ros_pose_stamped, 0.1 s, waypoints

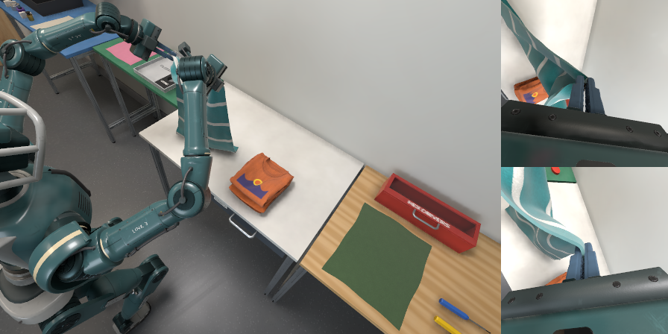R 624 -127 1210, 70 34 -64, 71 -15 69, 3. L 624 90 1203, 69 -31 -66, 68 -2 73, 5. Base. Camera 128 -620 1690, 51 33 -80, 63 -77 9
right_pose: {position: {x: 0.6244, y: -0.1274, z: 1.2100}, orientation: {x: 0.642, y: 0.637, z: 0.404, w: 0.139}}
right_gripper: {position: 0.0028}
left_pose: {position: {x: 0.6236, y: 0.0897, z: 1.2030}, orientation: {x: 0.693, y: 0.589, z: 0.177, w: 0.375}}
left_gripper: {position: 0.0053}
base: {forward: 0.0000, left: 0.0000, turn_left: 0.000}

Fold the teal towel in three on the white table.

right_pose: {position: {x: 0.6241, y: -0.1270, z: 1.2095}, orientation: {x: 0.641, y: 0.638, z: 0.404, w: 0.139}}
right_gripper: {position: 0.0002}
left_pose: {position: {x: 0.6238, y: 0.0886, z: 1.2033}, orientation: {x: 0.695, y: 0.585, z: 0.183, w: 0.375}}
left_gripper: {position: 0.0063}
base: {forward: 0.0005, left: 0.0000, turn_left: 0.000}
